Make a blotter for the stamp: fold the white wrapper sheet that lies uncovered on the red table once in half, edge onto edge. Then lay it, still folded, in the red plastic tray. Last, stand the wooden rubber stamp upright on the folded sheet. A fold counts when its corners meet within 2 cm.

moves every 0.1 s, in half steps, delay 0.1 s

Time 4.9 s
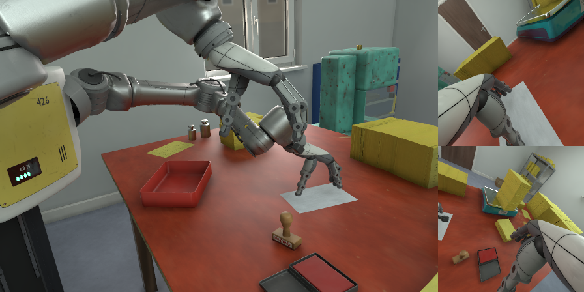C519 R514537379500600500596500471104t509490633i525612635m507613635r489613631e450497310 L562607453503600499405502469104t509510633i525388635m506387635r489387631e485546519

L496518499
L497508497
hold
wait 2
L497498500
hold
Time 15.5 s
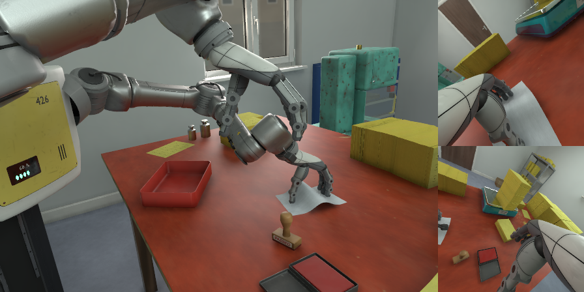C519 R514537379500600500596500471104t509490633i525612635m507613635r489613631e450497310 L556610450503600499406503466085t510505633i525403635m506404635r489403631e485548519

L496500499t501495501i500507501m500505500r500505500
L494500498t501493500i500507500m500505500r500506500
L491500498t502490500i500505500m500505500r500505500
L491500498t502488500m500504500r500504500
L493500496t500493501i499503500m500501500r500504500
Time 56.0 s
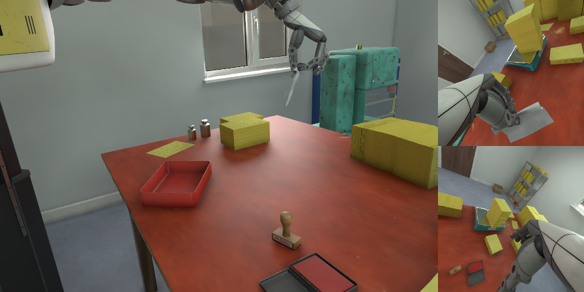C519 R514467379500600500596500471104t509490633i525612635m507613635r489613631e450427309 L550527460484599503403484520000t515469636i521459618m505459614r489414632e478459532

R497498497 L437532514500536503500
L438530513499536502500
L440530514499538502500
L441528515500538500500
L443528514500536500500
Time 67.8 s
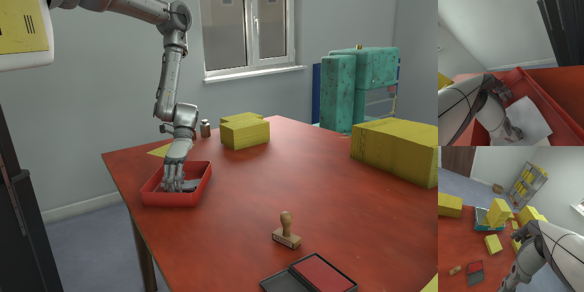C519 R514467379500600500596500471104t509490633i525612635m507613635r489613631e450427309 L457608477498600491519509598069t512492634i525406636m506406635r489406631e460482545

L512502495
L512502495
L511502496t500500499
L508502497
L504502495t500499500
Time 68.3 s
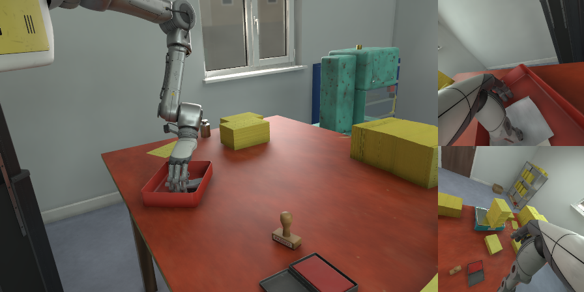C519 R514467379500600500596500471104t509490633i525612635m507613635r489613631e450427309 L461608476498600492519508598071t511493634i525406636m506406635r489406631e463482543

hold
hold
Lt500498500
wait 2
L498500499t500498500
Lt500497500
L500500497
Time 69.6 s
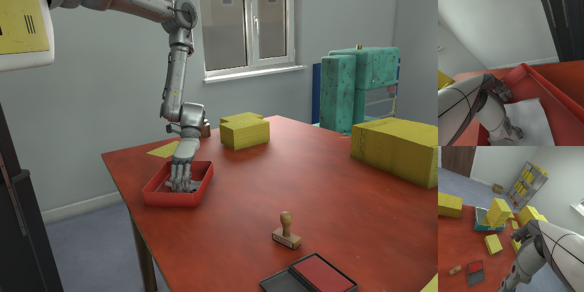C519 R514467379500600500596500471104t509490633i525612635m507613635r489613631e450427309 L463608476498600491519509598068t512491634i525406636m506406635r489406631e465481541

hold
L495500493
L494502489
L492502485t500500499
L490500484
L489500482
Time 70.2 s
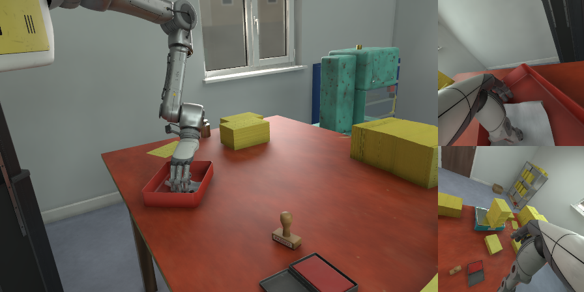C519 R514467379500600500596500471104t509490633i525612635m507613635r489613631e450427309 L462608474498600492519508598070t511493634i525406636m506406635r489406631e464482542

L486500485t500498500
L482500493
L479500500
L479500506
L478500510
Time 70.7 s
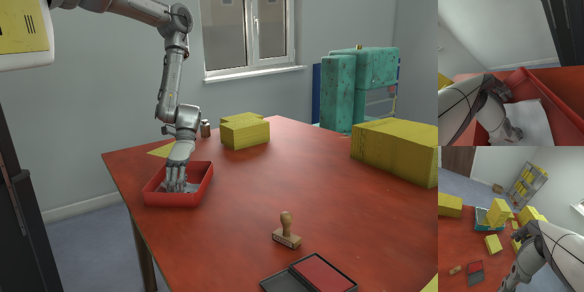C519 R514467379500600500596500471104t509490633i525612635m507613635r489613631e450427309 L459608472498600492519509598069t512492634i525406636m506406635r489406631e460485544

L482500508
L488498505
L493492502
L494482500t500501501
L496468502t500501500
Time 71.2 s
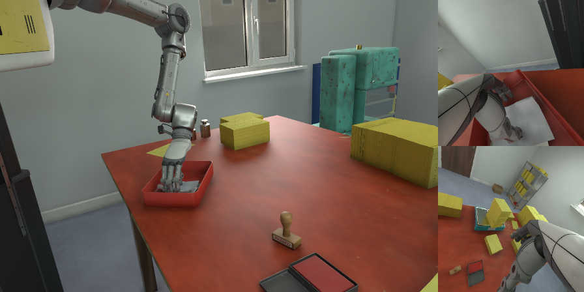C519 R514467379500600500596500471104t509490633i525612635m507613635r489613631e450427309 L456607474498600491519509598068t512490634i525406636m506406635r489406631e458484546

L496460507t500501500
L494460516
L493464520
L492478515
L496492505
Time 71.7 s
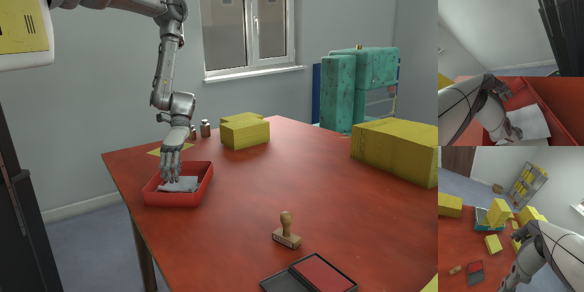C519 R514467379500600500596500471104t509490633i525612635m507613635r489613631e450427309 L455597478498600491519509598069t512491634i525406636m506406635r489406631e457475549

hold
hold
L493500505496510502500t500498500i500501500m500502500r500502500e552484465
L491500513495522503500t501495500i500505500m500505500r500505500
L499500520495526503500r500505500
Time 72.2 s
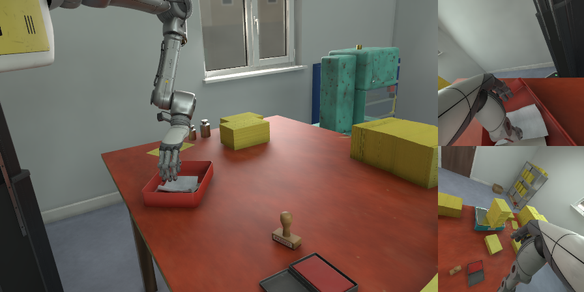C519 R514467379500600500596500471104t509490633i525612635m507613635r489613631e450427309 L455597479497599489524512596067t512491634i525407636m506408635r489407631e461472547

L496500520495526503500i500504500m500504500r500504500e555488452
L494500519493526505500t500493500i500503500e536500465
L491502519492524506500t500499500i500501500e529506470
L494510522486516509500e516524479
L499520523482506511500e501542490
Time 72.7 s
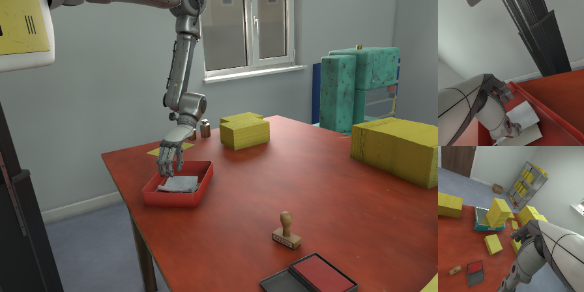C519 R514467379500600500596500471104t509490633i525612635m507613635r489613631e450427309 L454598484490598483545520587055t513484634i525413636m506412635r489412631e473469536

L497526516485500508500e491548498
L493528505e487544502
L491524495499500502500e493532499
L492518491e493526499
L494514492e490522502
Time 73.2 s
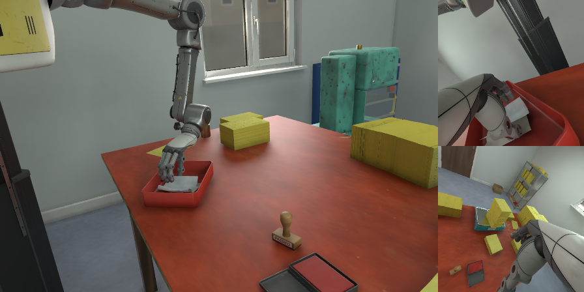C519 R514467379500600500596500471104t509490633i525612635m507613635r489613631e450427309 L452605486484595475544530585057t513486634i525412636m506413635r489412631e471479536

L497510495
L497506497501500498500
hold
hold
L497506497505500497500
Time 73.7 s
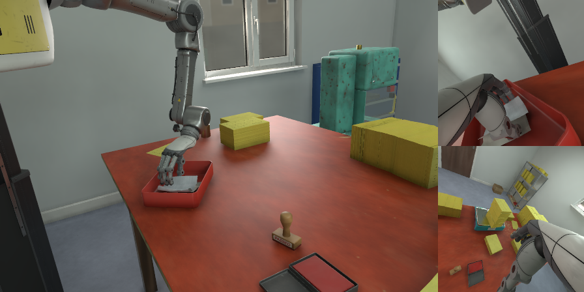C519 R514467379500600500596500471104t509490633i525612635m507613635r489613631e450427309 L452606485485596476544528585056t513485634i525412636m506413635r489412631e470481537

L497508495511500494500t500502501e495498506
L495508493512500492500e488504511
L495508493511500494500t499503501
L497508495511500494500t499504500
L498506496510500495500
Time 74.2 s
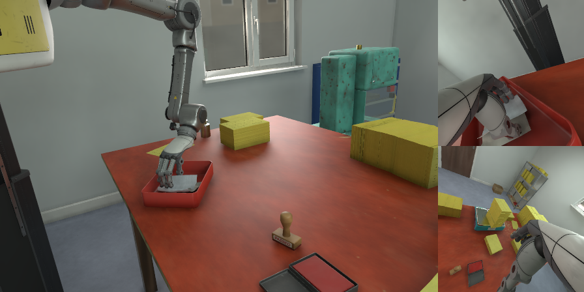C519 R514467379500600500596500471104t509490633i525612635m507613635r489613631e450427309 L452607485491599487546516587056t513484634i525412636m506413635r489412631e468480539

hold
Lt499504500
L499504502498500499500
Lt499504501
Lt499505501
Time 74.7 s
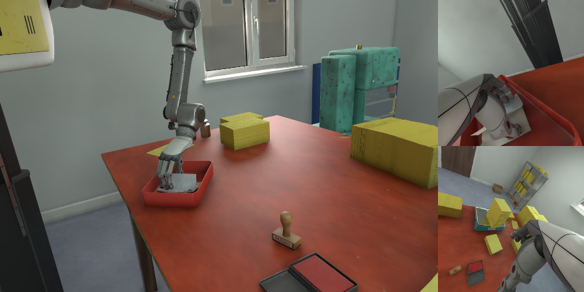C519 R514467379500600500596500471104t509490633i525612635m507613635r489613631e450427309 L452608485493599490546512588056t513484634i525412636m506413635r489412631e468480540

hold
L500504500t499506500
Li500509500m500507500r500506500
hold
hold
hold
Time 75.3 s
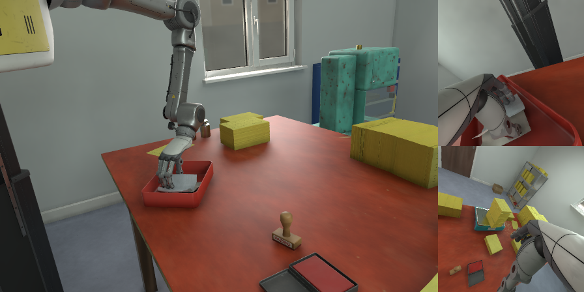C519 R514467379500600500596500471104t509490633i525612635m507613635r489613631e450427309 L452607485493599490546512588050t513485634i525419636m506418635r489416631e467480540

hold
hold
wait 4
L500498500499502502500t500498500i500504500m500504500r500503500
L503492500500504503500t501494500m500505500r500505500
L507492501500512506500t502490500m500505500r500505500
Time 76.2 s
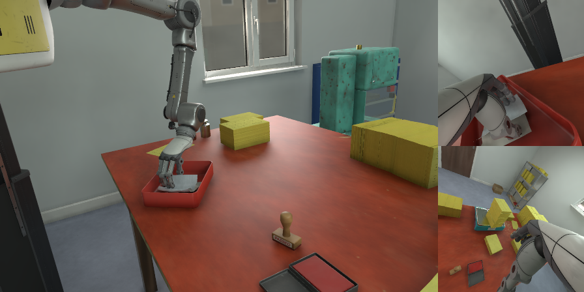C519 R514467379500600500596500471104t509490633i525612635m507613635r489613631e450427309 L452607485493599490546512588048t513486634i525422636m506421635r489418631e468479539

L511494502503520508500t500497500m500501500r500505500e540496460
L514496502508526507500t501488498i499509498m500505499r500507500e541500456
L513502503509526505500t500499500i500501500m501501500r500501500e539502455
L509504502509520502500t501497500r500499500e530506463
L503506500508512499500e520506475
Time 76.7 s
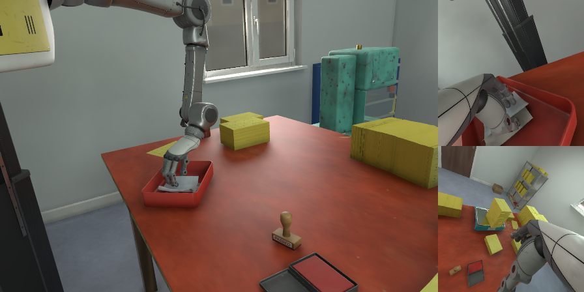C519 R514467379500600500596500471104t509490633i525612635m507613635r489613631e450427309 L456607486486599497562511578030t515474634i524429635m507427635r489426631e476478531

L498508499507506498500m500499500
L497508497504502498500t500499500i500499500
Le498508499
hold
L498504499500500500500
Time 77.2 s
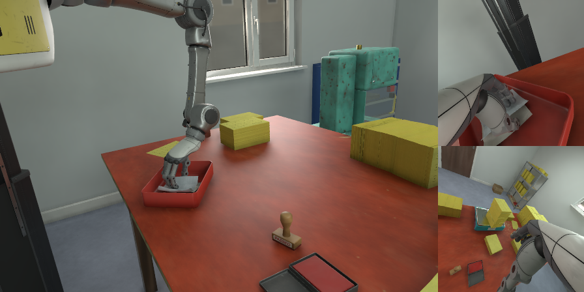C519 R514467379500600500596500471104t509490633i525612635m507613635r489613631e450427309 L456608486488599502565507575031t515473634i525426635m507425635r489425631e479479528

hold
Lt500500501
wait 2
L497504497501500498500
Lt500501500
hold
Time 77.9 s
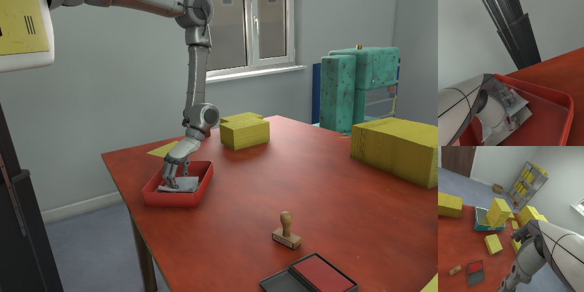C519 R514467379500600500596500471104t509490633i525612635m507613635r489613631e450427309 L456608486489599504565505575030t515472634i525426635m507425635r489425631e479479528

hold
Lt500501500
Li500501500m500501500r500501500
Li501507500m500507501r500507501
hold
Li500507500m500508500r500508500
Lt500501501i499506500m500507501r500505499
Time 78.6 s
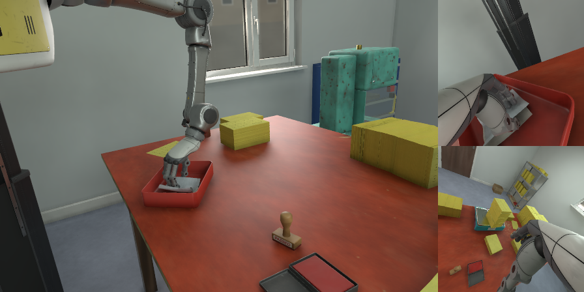C519 R514467379500600500596500471104t509490633i525612635m507613635r489613631e450427309 L456608486489599503566505575026t515473634i526432636m507431636r489431632e479479528

Lm500507501
Lm499508500
L499506502m499509498
Lm499508496
Lm500503497
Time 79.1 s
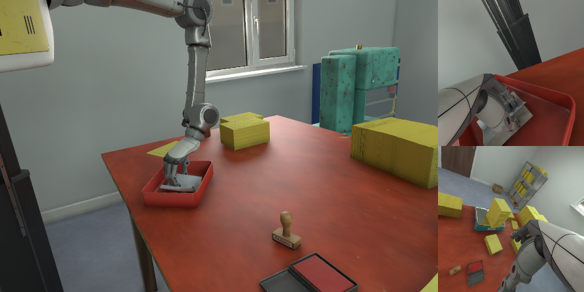C519 R514467379500600500596500471104t509490633i525612635m507613635r489613631e450427309 L456608486488599503566505575019t514474635i525437636m506441636r489435631e479479528

Lm500497500
Lm500495501
hold
hold
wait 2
Li500494500m500492500r500492500
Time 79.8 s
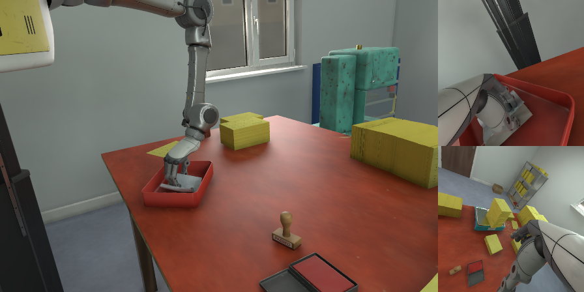C519 R514467379500600500596500471104t509490633i525612635m507613635r489613631e450427309 L456608486489599504566505575019t515473635i525437636m506438635r489435631e479478528

Lm500493499
Li500494500m500492500r500492500
Li500493500m500491501r500493500
Li500493500m500492501
Li500493500
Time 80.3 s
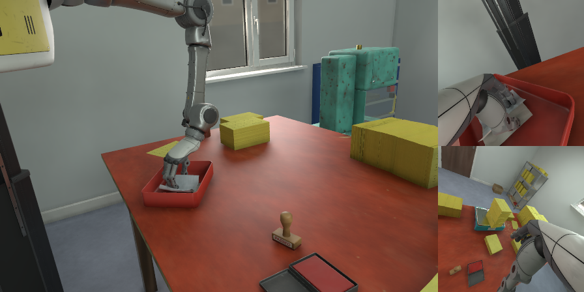C519 R514467379500600500596500471104t509490633i525612635m507613635r489613631e450427309 L456608486489599504566504575030t515473635i525427636m506426635r489424631e479478528

hold
hold
hold
L499502502485498508500e479524518
L502500504473498513500e461536532
L502500507467498514500e457546531
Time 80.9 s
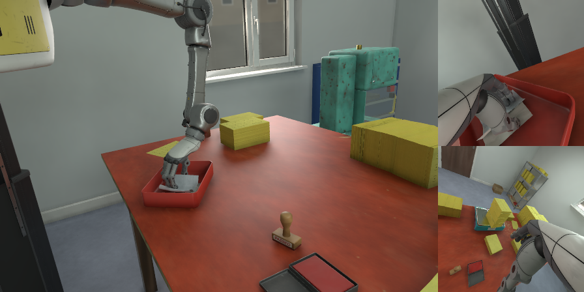C519 R514467379500600500596500471104t509490633i525612635m507613635r489613631e450427309 L456608486487599500565509575035t515474635i525422636m506423635r489422631e477480530

L500502506468498512500t500501500
L499502504479498508500
Le490522502
hold
hold
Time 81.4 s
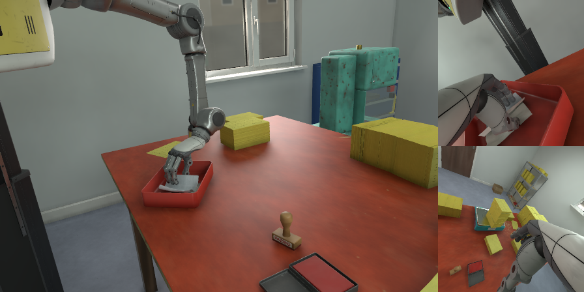C519 R514467379500600500596500471104t509490633i525612635m507613635r489613631e450427309 L457607487479596480563529572033t515472634i525422636m506423635r489422631e470486535

Li500491500m500492500r500492500
Li500486501m500488502r500486501
Li499487500m500486502r500486501
Li499492500m500486501r500486500
Li500494501m500487500r500486499
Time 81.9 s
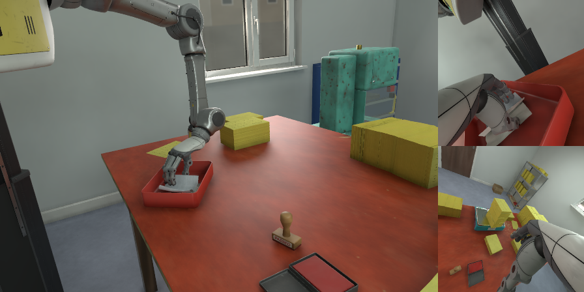C519 R514467379500600500596500471104t509490633i525612635m507613635r489613631e450427309 L457607487479596480563529572043t515472634i525411636m506413637r489411632e470486536

Li500496501m500488499r500488499
Li500496500m500489498r500492499
Li500494500
Lm500496499
Li500495500
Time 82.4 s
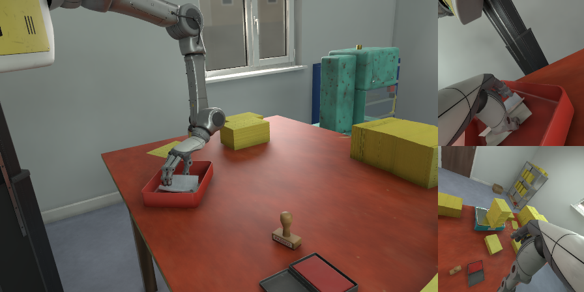C519 R514467379500600500596500471104t509490633i525612635m507613635r489613631e450427309 L457607487479596480563529572060t515472634i524400637m506392636r489393631e469486536

Li501494499
Li501493499
Li501491497m500498500r500503500
Li500493498
hold
hold
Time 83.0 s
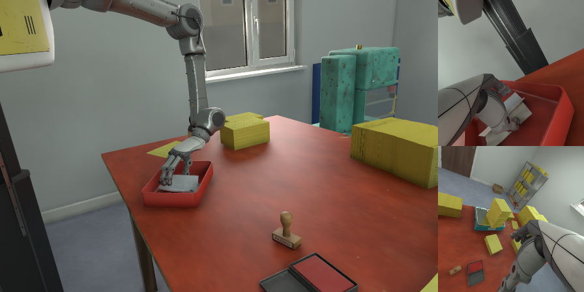C519 R514467379500600500596500471104t509490633i525612635m507613635r489613631e450427309 L457607487479596480563529572067t515472634i525389635m506389635r489395631e469486536

hold
hold
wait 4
L495506496504500495500
L494506495509500489500
L494506495509500489500
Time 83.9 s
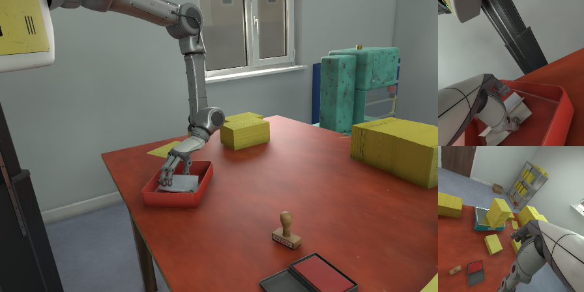C519 R514467379500600500596500471104t509490633i525612635m507613635r489613631e450427309 L457607487481597483564525573068t515471634i525386634m506389635r489395631e470485536

L494506495508500491500
L495506496507498492500
L495506496504498495500
L496504499503500497500
hold
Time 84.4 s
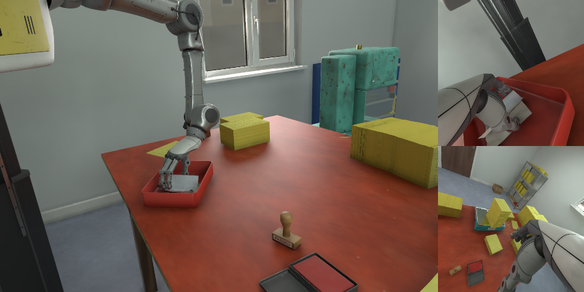C519 R514467379500600500596500471104t509490633i525612635m507613635r489613631e450427309 L456608486489599490565515575068t515472634i525386634m506389635r489395631e470482537

hold
L497504500499500502500i501500500m500503500r500501500
hold
hold
Li499499500
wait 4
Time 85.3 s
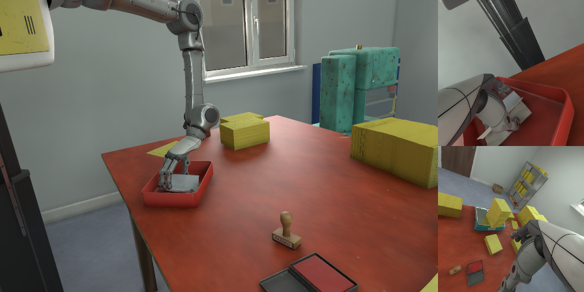C519 R514467379500600500596500471104t509490633i525612635m507613635r489613631e450427309 L456608486489599490565515575066t515471634i525386634m506391635r489396631e470482537

hold
L496504499500500497500
L496504499502500494500
L496506499504498493500
L497506497504498495500
L497504497503500497500
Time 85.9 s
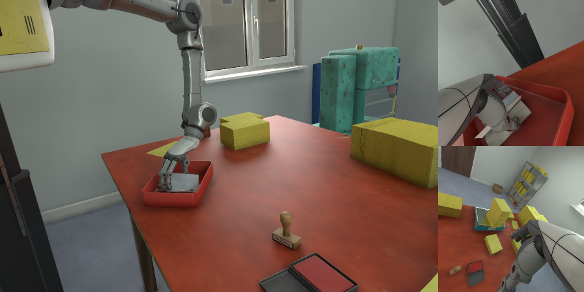C519 R514467379500600500596500471104t509490633i525612635m507613635r489613631e450427309 L456608486493599493565510575066t515471634i525386634m506391635r489396631e469481537

L496504499503500497500
hold
hold
L499502502489500509500
L500498503483500514500
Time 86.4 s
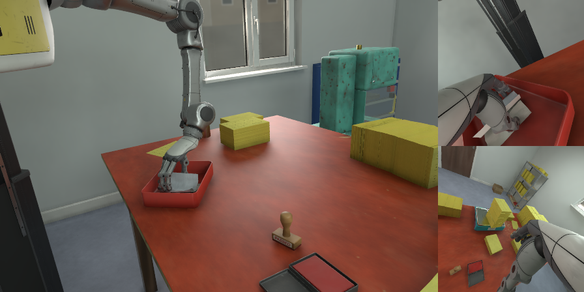C519 R514467379500600500596500471104t509490633i525612635m507613635r489613631e450427309 L456608486494600494565509575066t515472634i525386634m506391635r489396631e470481537

L499488502492498503500
L496480499506496490500
L493476499516494482500
L493478499518494479500
L494486498512498486500
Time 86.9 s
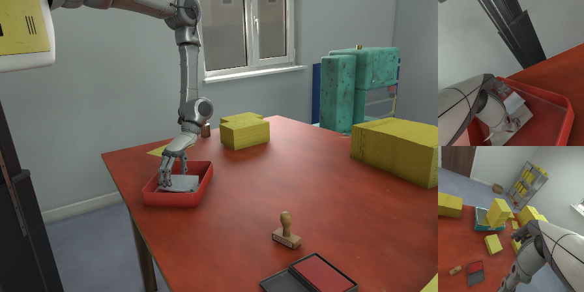C519 R514467379500600500596500471104t509490633i525612635m507613635r489613631e450427309 L456604487499600496563504577069t514474635i525386634m506391635r489396631e468478540

L497494497504500495500
hold
hold
hold
hold
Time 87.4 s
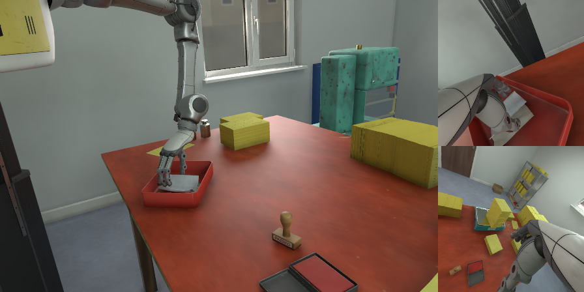C519 R515468379500600500596500471104t509490633i525612635m507613635r489613631e450427309 L456603487503600499563499578069t514474635i525386634m506391635r489396631e468475541

hold
L497498500
hold
hold
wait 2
L500502500500504497500
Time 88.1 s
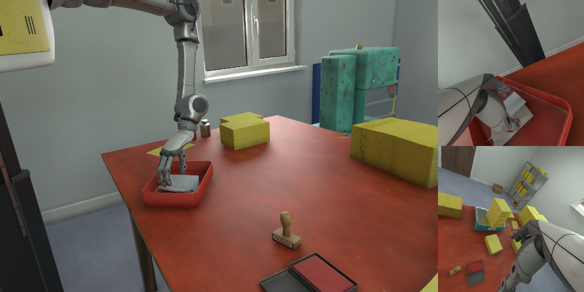C519 R514467379500600500596500471104t509490633i525612635m507613635r489613631e450427309 L456603487503600499563499578069t514474635i525386634m506391635r489396631e468475541

L501506498500506497500
L501508498498506499500
L498508499
L498506499
L498504499
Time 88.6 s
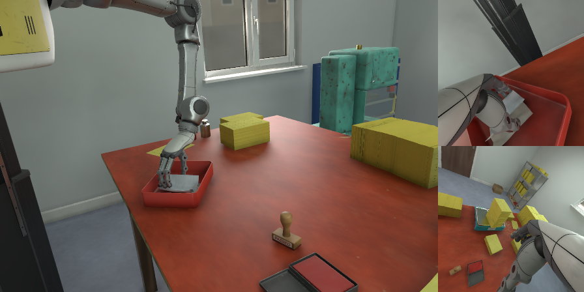C519 R514467379500600500596500471104t509490633i525612635m507613635r489613631e450427309 L456605487504600498566499575069t514474635i525386634m506391635r489396631e468477540

hold
hold
hold
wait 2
L500498500
hold
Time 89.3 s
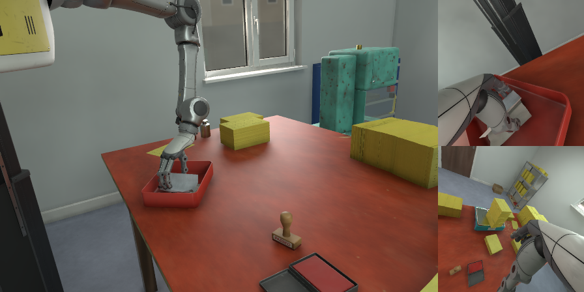C519 R514467379500600500596500471104t509490633i525612635m507613635r489613631e450427309 L456606487504600498566499575069t514474635i525386634m506391635r489396631e468477540

hold
hold
L498500499
L497502500500500497500
L499502502
L499502504
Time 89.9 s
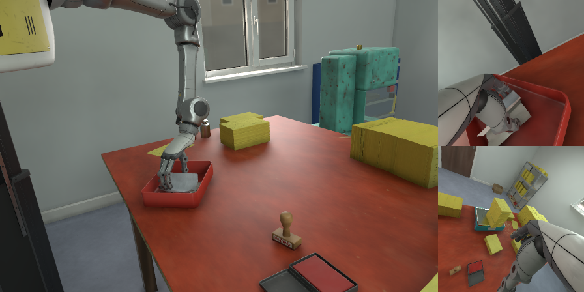C519 R514467379500600500596500471104t509490633i525612635m507613635r489613631e450427309 L457606487505600498566498575069t514474635i525386634m506391635r489396631e468478540

L499502504
L500500503
hold
hold
hold
L497492500t499508499i500507501m500503500r500505500
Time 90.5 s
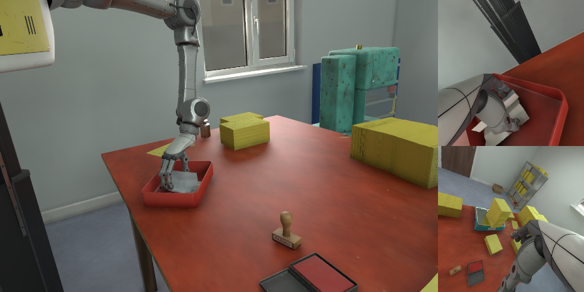C519 R514467379500600500596500471104t509490633i525612635m507613635r489613631e450427309 L457607488505600498566498575069t514474635i525386634m506391635r489396631e467478540

L497484500500498503500i500510501m500507500r500508500
L500480500496496507500i500511501m500510500r500510500
L507480498492492512500i500510500m500510500r500510500
L525490493490484515500i500510500m500510500r500510500
L541498483487476515500i500510500m500510500r500505500
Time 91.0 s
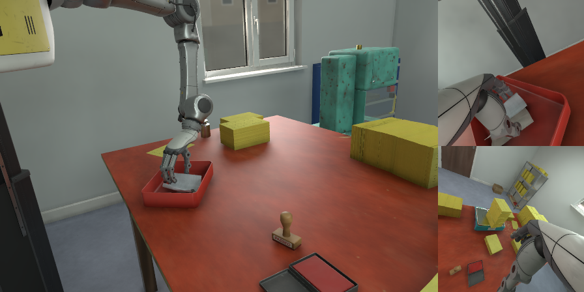C519 R514467379500600500596500471104t509490633i525612635m507613635r489613631e450427309 L459603488499600495562505578063t513482634i524402636m506403635r489409631e467476541

L548500473488472511500i500510500m500511500r500505500
L546500469492474506500i500510500m500505500
L527500478495484503500i500504500m500504500
L508498491t500501500m500501500
Lt501489499i500505499m500505499
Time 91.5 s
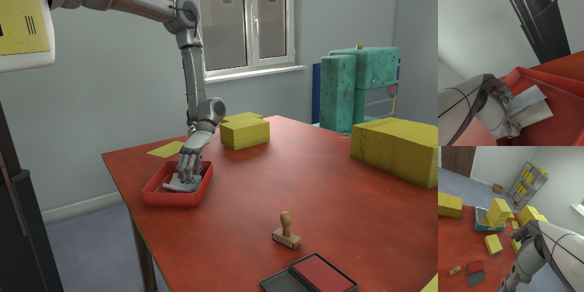C519 R515468379500600500596500471104t509490633i525612635m507613635r489613631e450427309 L469603482492599485545517588051t513482634i524415636m506415635r489415631e466481540

L496498499501500498500t500500501i500502500m500501500
hold
L498498499
L498498499503502500500t500502500
L498494496513506503500t499504500i500496500m500496500r500496500
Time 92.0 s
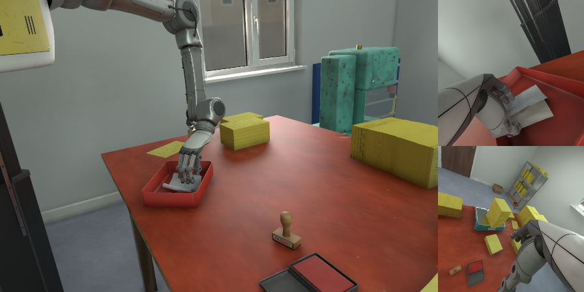C519 R514467379500600500596500471104t509490633i525612635m507613635r489613631e450427309 L469603482492599486545516588049t513482635i524417636m506416635r489415631e466480541

L499490492525510508500t499507499i500493500m500493500r500493500
L499492486527512508500
L498496485526512507500e552486447
L498500490517506505500e530498465
L497506497507502501500e510508485
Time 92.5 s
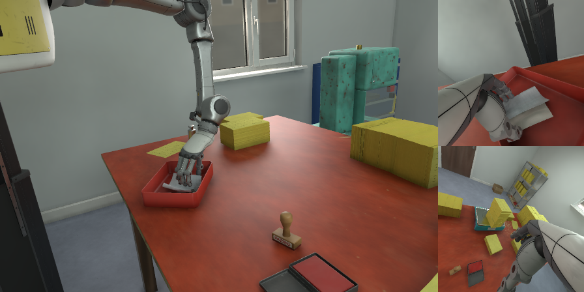C519 R515468379500600500596500471104t509490633i525612635m507613635r489613631e450427309 L469603480487599507552501585062t512488634i524410636m506410635r489409631e477476531

L497508500
L497508500501500498500e500512497
L497508497504500498500e500510497
L497508497
L500504497
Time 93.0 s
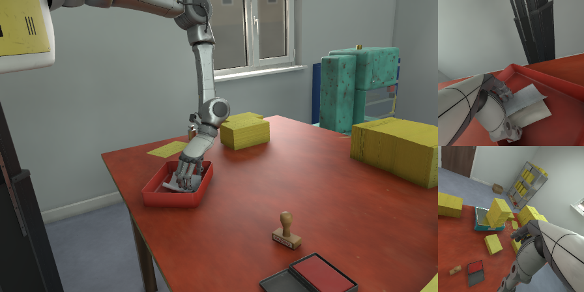C519 R514467379500600500596500471104t509490633i525612635m507613635r489613631e450427309 L468605480487599510552498585062t512489634i524410636m506410635r489409631e478478530

hold
hold
hold
Lt503482501
Lt503481501
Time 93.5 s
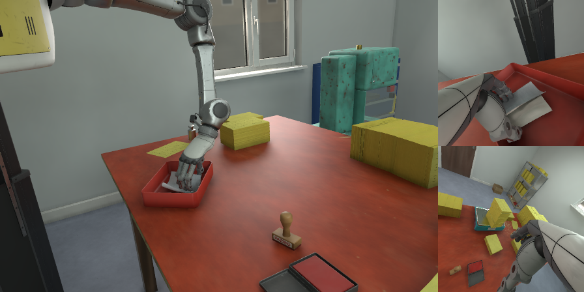C519 R514467379500600500596500471104t509490633i525612635m507613635r489613631e450427309 L468606480487599510552498585062t512488634i524410636m506410635r489409631e478479529

hold
hold
hold
hold
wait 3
L498502499493500505500
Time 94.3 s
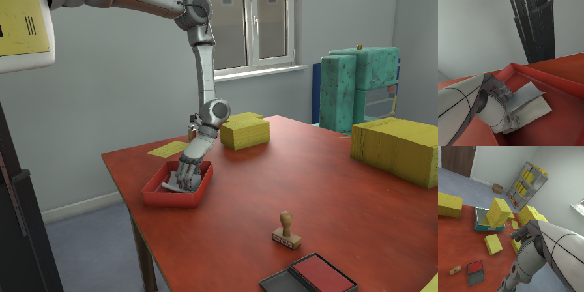C519 R514467379500600500596500471104t509490633i525612635m507613635r489613631e450427309 L469606480487599510552498585044t515470635i524410636m506410635r489409631e478479529

L499508502485500511500
L499512504485500511500
L500512503488500508500
L500506500493500505500
hold
